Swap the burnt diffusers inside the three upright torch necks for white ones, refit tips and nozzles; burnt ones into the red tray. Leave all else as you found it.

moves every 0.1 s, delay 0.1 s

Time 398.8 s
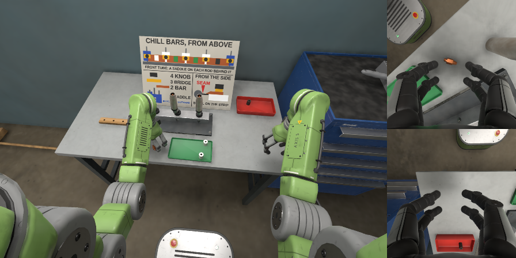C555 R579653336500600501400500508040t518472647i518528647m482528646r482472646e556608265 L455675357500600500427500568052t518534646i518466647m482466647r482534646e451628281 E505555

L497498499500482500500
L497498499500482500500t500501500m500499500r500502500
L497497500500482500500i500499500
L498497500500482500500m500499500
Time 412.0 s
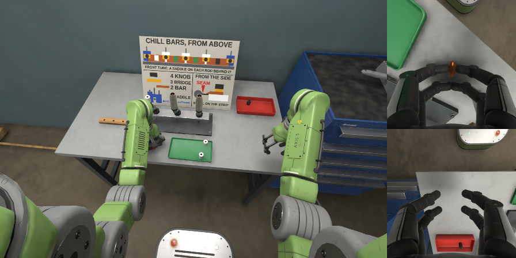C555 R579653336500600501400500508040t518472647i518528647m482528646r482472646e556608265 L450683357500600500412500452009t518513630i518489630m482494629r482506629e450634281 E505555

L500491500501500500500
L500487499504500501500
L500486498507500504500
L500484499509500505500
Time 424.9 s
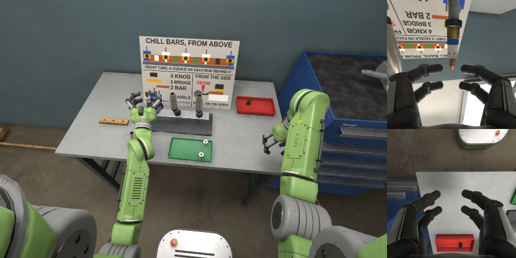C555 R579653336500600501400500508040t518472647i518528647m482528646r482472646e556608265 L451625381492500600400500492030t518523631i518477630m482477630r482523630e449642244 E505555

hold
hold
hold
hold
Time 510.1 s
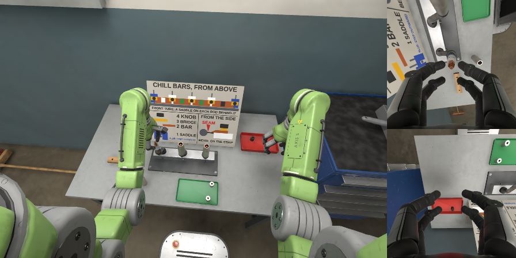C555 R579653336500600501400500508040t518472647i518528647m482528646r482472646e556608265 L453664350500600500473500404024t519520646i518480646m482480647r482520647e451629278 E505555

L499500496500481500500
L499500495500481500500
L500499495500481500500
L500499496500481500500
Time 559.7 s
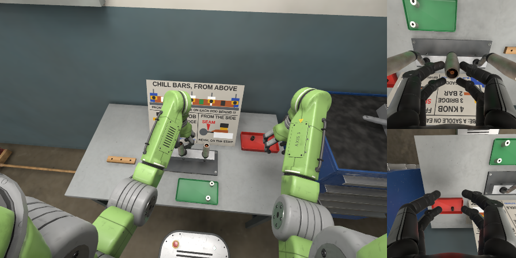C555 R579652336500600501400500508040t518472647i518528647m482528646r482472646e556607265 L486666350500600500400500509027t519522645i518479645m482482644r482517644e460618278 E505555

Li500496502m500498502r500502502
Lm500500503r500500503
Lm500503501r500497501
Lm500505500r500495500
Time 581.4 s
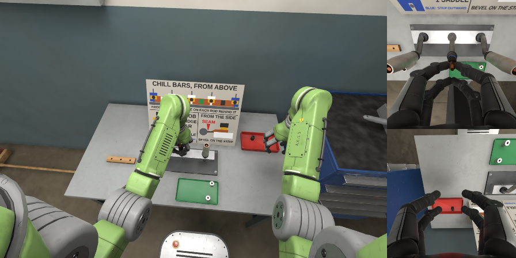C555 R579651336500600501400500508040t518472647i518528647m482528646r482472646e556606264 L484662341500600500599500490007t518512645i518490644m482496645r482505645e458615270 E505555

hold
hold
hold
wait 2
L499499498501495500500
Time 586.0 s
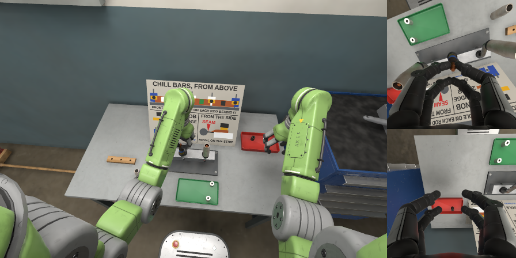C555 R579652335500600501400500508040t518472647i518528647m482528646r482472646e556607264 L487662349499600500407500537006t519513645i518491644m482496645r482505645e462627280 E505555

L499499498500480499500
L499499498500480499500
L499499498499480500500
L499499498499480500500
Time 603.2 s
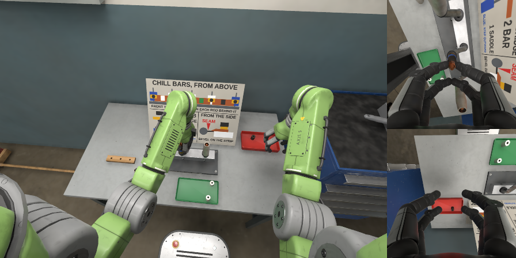C555 R579650336500600501400500508040t518472647i518528647m482528646r482472646e556605265 L489661344500600500531500595009t518513645i518488645m482495643r482507643e460615275 E505555

L500499502500481500500
L499500502500481500500
L499500502501481500500
L499500502501481500500
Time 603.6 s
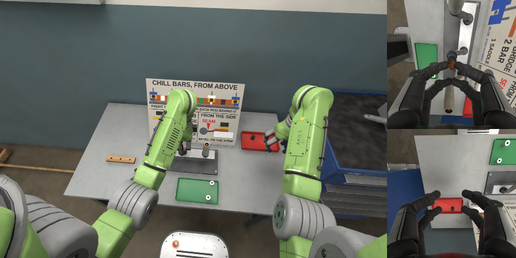C555 R579650336500600501400500508040t518472647i518528647m482528646r482472646e556605265 L490661346500600499502501600009t518513645i518488645m482495643r482507643e461617277 E505555

L498500502500482500500
L498500502500482500500
L498499502500481500500
L498499501500481500500
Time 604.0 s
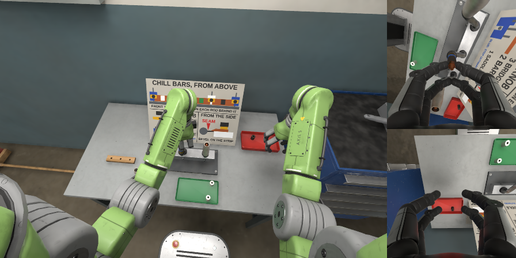C555 R579650336500600501400500508040t518472647i518528647m482528646r482472646e556605265 L489661347500600500474500596009t518513645i518488645m482495643r482507643e461618278 E505555

L498500502500481500500
L497500502500481500500
L497499501500481500500
L497499501500481500500
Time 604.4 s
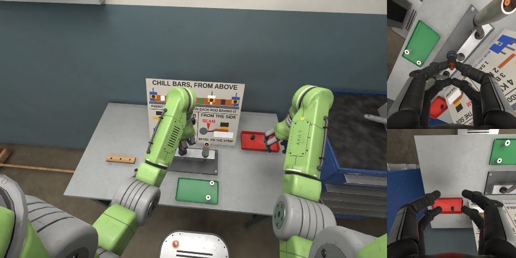C555 R579650336500600501400500508040t518472647i518528647m482528646r482472646e556605265 L489661348500600500447500585009t518513645i518488645m482495643r482507643e461619279 E505555

L497500501500481500500
L497500501500481500500
L497499501500481500500
L496499500500481500500
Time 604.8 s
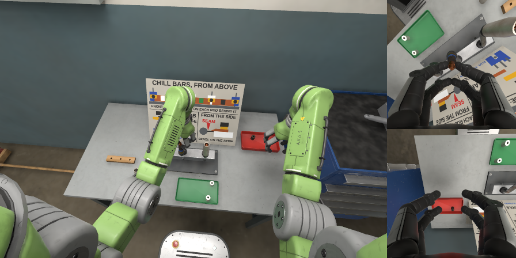C555 R579650336500600501400500508040t518472647i518528647m482528646r482472646e556605264 L488661349500600499425500566009t518513645i518488645m482495643r482507643e461620280 E505555

L496499500501481500500
L497500500500482500500e499500501
L496499500500482500500e499496501
L496499500500481500500e499497500
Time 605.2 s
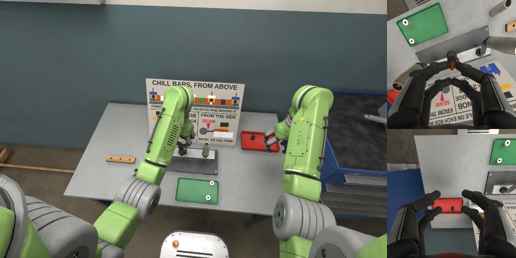C555 R579650336500600501400500508040t518472647i518528647m482528646r482472646e556605264 L487661350500600499409500542009t518513645i518488645m482495643r482507643e461622281 E505555

L496499500500481500500
L496499499500481500500i499515494
L496500499500481500500e499500500
Re501504502 L496500499500481500500e499498499
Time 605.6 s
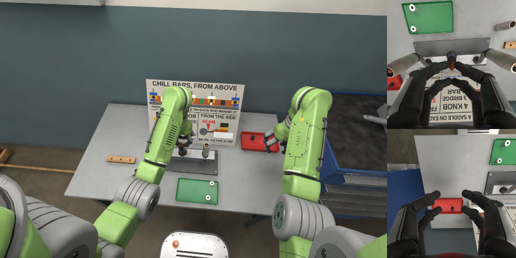C555 R579651336500600501400500508040t518472647i518528647m482528646r482472646e556606264 L486662350500600499401500514009t518513645i518488646m482495643r482507643e461622281 E505555

L496499498501481500500
L496499498500481500500
L496500498500482500500e499500500
L496499498500482500500e499499499
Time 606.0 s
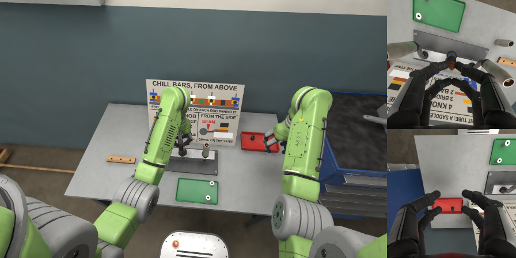C555 R579651336500600501400500508040t518472647i518528647m482528646r482472646e556607265 L484662350500600499401500485009t518513645i518488646m482495643r482507643e460622281 E505555

L496499497500481500500e499500499
L496500497500481500500e499500499
L496500497500481500500
L496499497500481500500t501492497i499515493
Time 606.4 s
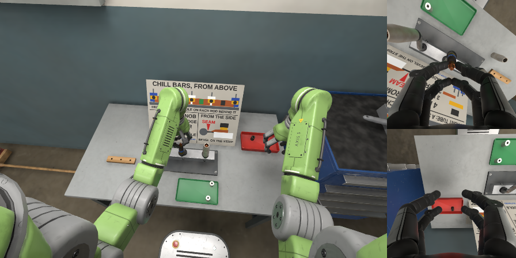C555 R579652336500600501400500508040t518472647i518528647m482528646r482472646e556607264 L483662350500600500410500457009t518512645i518488646m482495643r482507643e460623280 E505555

L496499497500481500500i499516493
L497499497500481500500i499516493
L497499497500482500500i499516493
L497499496500482500500i499515493
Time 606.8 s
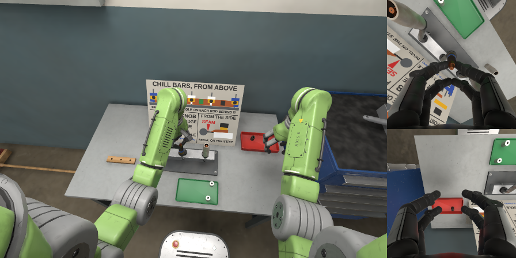C555 R579652336500600501400500508040t518472647i518528647m482528646r482472646e556607264 L482662349500600500426500433009t519513646i518488646m482495643r482507643e459624279 E505555

L498499496500481500500
L498499496500481500500
L498499496500481500500
L498499496500481500500
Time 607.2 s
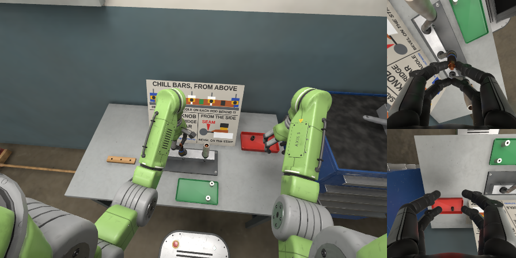C555 R579652336500600501400500508040t518472647i518528647m482528646r482472646e556607264 L481662348500600500448500415009t519513646i518488646m482495643r482507643e459626279 E505555

L498499496500482500500
L499500495500482500500
L499500495500481500500
L499499495500481500500
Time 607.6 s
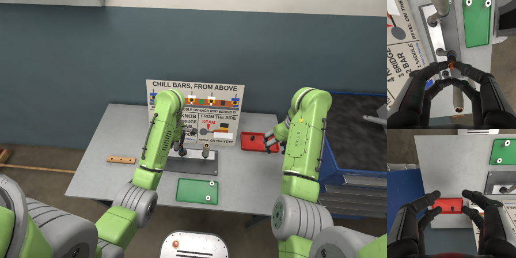C555 R579652336500600501400500508040t518472647i518528647m482528646r482472646e556607264 L480662347500600500474500403009t519513646i518488646m482495643r482507643e459627278 E505555

L499499496500481500500
L499500496500481500500
L500499496500482500500
L500499496500482500500
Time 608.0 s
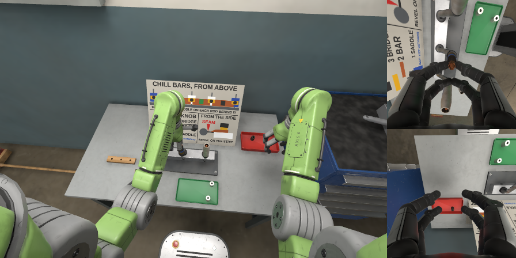C555 R579652336500600501400500508040t518472647i518528647m482528646r482472646e556607265 L480662346500600500504500400009t519513646i518488645m482495643r482507643e458628277 E505555

L500500496500481500500
L500500496500481500500
L500500497500485500500
L500500497500490500500
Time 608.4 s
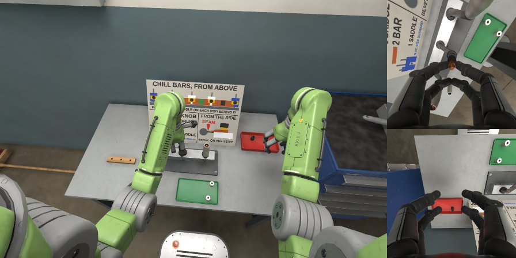C555 R579652336500600501400500508040t518472647i518528647m482528646r482472646e556607265 L480662345500600500532500405009t519513646i518488645m482495643r482507643e458628276 E505555

L500500498500495500500
hold
hold
hold
hold
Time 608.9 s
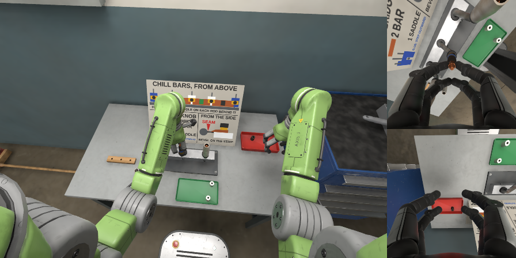C555 R579652336500600501400500508040t518472647i518528647m482528646r482472646e556607265 L480662344500600500540500409010t519513646i518488645m482494643r482507643e458628276 E505555

Lt500495498i500507497m500504498r500496498
Lt500499500i500501500m500501500r500499500
Lt500501500i500499500m500499500r500501500
Lt500502500i500499500m500498500r500502500
Lt500502500i500498500m500498500r500502500
Lt500503500i500498500m500497500r500503500
Lt500503500i500497500m500497500r500503500
Lt500503500i500497500m500493501r500506501
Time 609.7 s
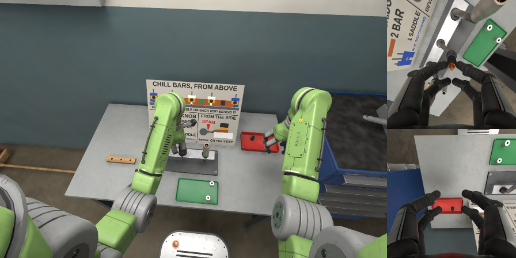C555 R579652336500600501400500508040t518472647i518528647m482528646r482472646e556607265 L480663344500600500540500408015t519516646i518485646m482492644r482509643e458628276 E505555

Li500497500m500492502r500507502
Lt500502501i500497501m500492503r500507503
L499499499500502500500r500505502
L499499500500505500500m500497501e499497499
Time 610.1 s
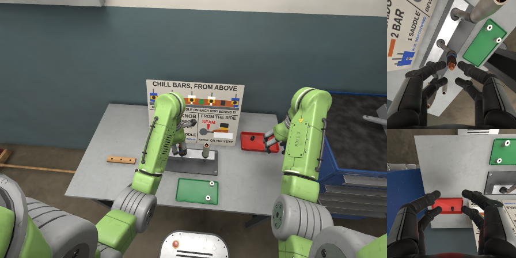C555 R579652336500600501400500508040t518472647i518528647m482528646r482472646e556607265 L480663344500600500540500408022t519519646i518482646m482484645r482517645e458628276 E505555

L499499501500510500500m500498500
L498500502500516500500
L499500502501519500500
L500499502501519499500r500501500
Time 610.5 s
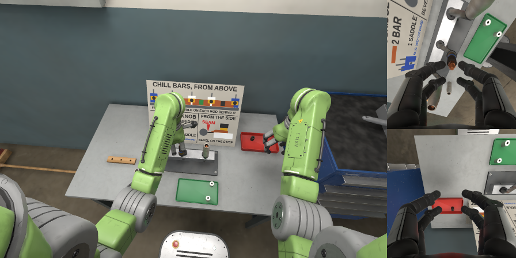C555 R579652336500600501400500508040t518472647i518528647m482528646r482472646e556608265 L480663345500600500526500403024t519520647i518480647m482481646r482519646e458627276 E505555

L500499502500519500500
L499499502500519500500
L500499502500519500500
L500499502500519500500
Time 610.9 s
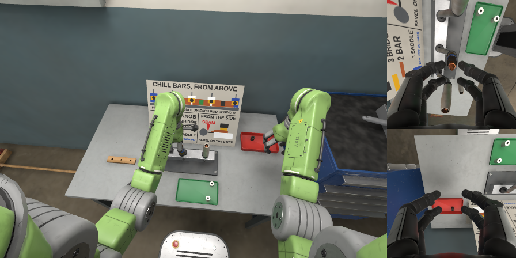C555 R579652336500600501400500508040t518472647i518528647m482528646r482472646e556608265 L480663346500600500497500400024t519520647i518480647m482480646r482520646e458626277 E505555

L500499502500518500500
L500499502500518500500
L501499502500519500500
L501500501500519500500
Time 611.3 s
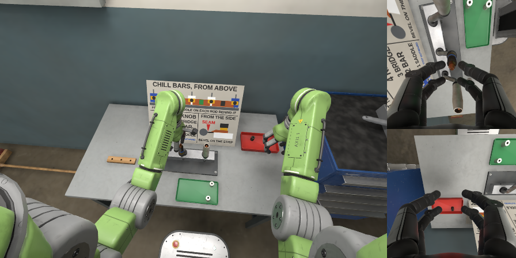C555 R579652336500600501400500508040t518472647i518528647m482528646r482472646e556608265 L480663348500600500469500405024t519520647i518480647m482480646r482520646e459625278 E505555

L501499501501519500500
L502499502500519499500
L502499502500519500500
L501499502500519500500
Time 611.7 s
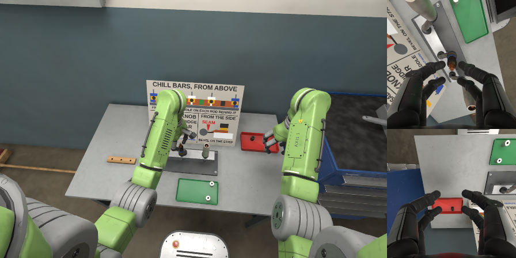C555 R579652336500600501400500508040t518472647i518528647m482528646r482472646e556608265 L481663349500600499443500418024t519520647i518480647m482480646r482520646e459623278 E505555

L502499501500519500500
L502499500500518500500
L502499500501518500500
L502500500500519500500
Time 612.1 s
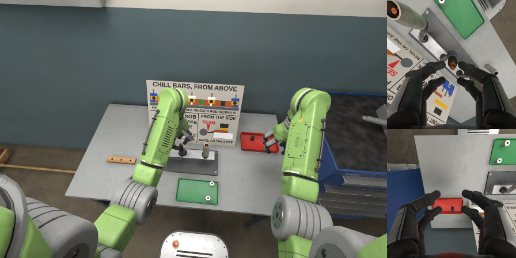C555 R579652336500600501400500508040t518472647i518528647m482528646r482472646e556608265 L482663350500600499422500438024t519520647i518480647m482480646r482520646e459622279 E505555

L502499500500519500500
L502499501500519499500
L502500500500519500500
L502500500500519500500
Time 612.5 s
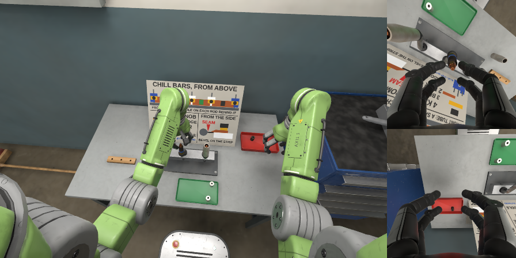C555 R579652336500600501400500508040t518472647i518528647m482528646r482472646e556608265 L484663350500600499407500463024t519520647i518480647m482480646r482520646e460621280 E505555

L502499499500518500500
L502499499501518500500
L503499499501519500500
L503499499500519500500
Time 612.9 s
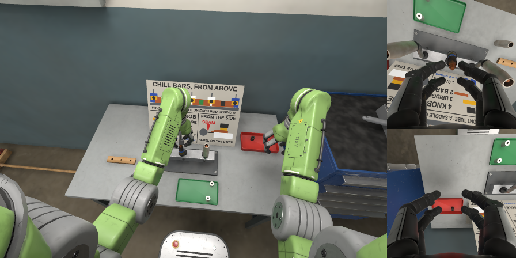C555 R579652336500600501400500508040t518472647i518528647m482528646r482472646e556608265 L485663350500600500400500491024t519520647i518480647m482480646r482520646e460620280 E505555

L503499499500519500500
L503499499500519500500
L502499498500519500500
L501499498500519500500
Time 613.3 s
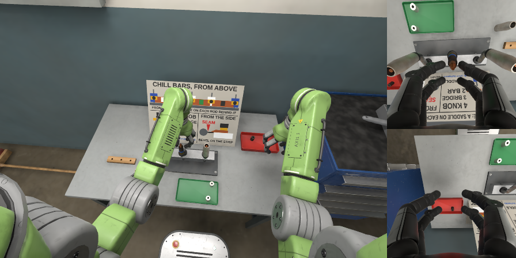C555 R579652336500600501400500508040t518472647i518528647m482528646r482472646e556608265 L486663350500600500402500520024t519520647i518480647m482480646r482520646e461618280 E505555

L501500497500518500500
L502500497500518499500
L503499497500519499500
L502499497500519500500
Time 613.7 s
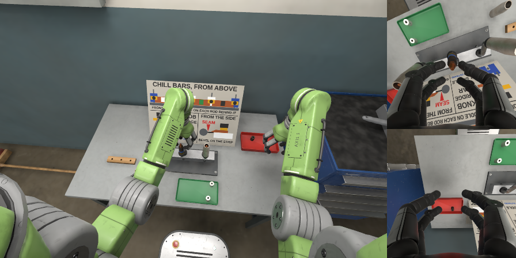C555 R579652336500600501400500508040t518472647i518528647m482528646r482472646e556608265 L487663350500600500412500547024t519520647i518480647m482480646r482520646e461617279 E505555

L502499497500519500500
L502500497500519500500
L501500497500519500500
L501499496500519500500
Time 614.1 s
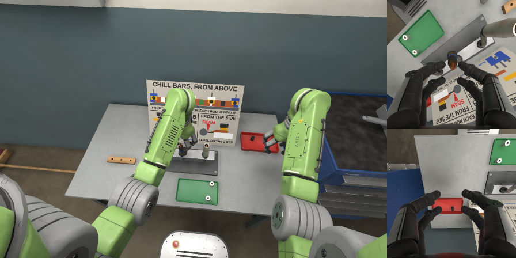C555 R579652336500600501400500508040t518472647i518528647m482528646r482472646e556608265 L489663349500600499429500571024t519520647i518480647m482480646r482520646e461616278 E505555

L501499496500519500500
L501499497500518500500
L501500497500518500500
L501500496500519500500
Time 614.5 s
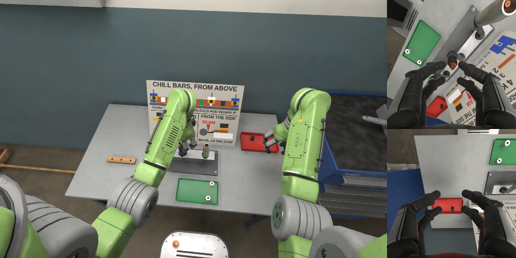C555 R579652336500600501400500508040t518472647i518528647m482528646r482472646e556608265 L489663348500600499452500588024t519520647i518480647m482480646r482520646e461615278 E505555

L500499496501519500500
L500499496501519500500
L500499496500519500500
L500499496500519500500
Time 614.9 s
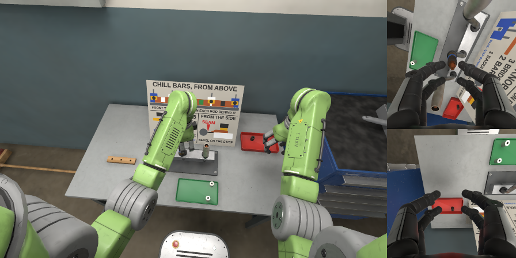C555 R579652336500600501400500508040t518472647i518528647m482528646r482472646e556608265 L490663346499600500479500598024t519520647i518480647m482480646r482520646e461614276 E505555

L500500496500519500500
L499500496500519500500
L499499496500518500500
L499499496500518500500
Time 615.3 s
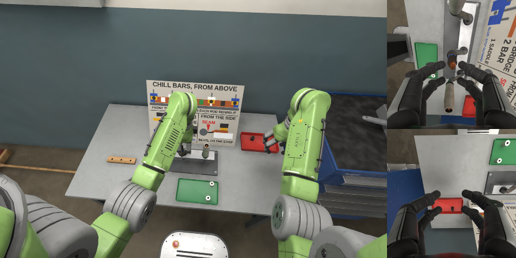C555 R579652336500600501400500508040t518472647i518528647m482528646r482472646e556608265 L490663345499600500509500600024t519520647i518480647m482480646r482520646e460613275 E505555

L498500496500519500500
L498500496500519500500
L498500496500519500500
L498500496500519500500
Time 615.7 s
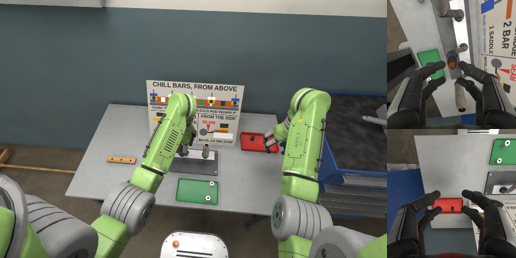C555 R579652336500600501400500508040t518472647i518528647m482528646r482472646e556608265 L489663344499600500536500593024t519520647i518480647m482480646r482520646e460612273 E505555

L498499497500519500500e499502499
L498499497500519500500
L498499497500519500500
L497499497500519500500e499501499
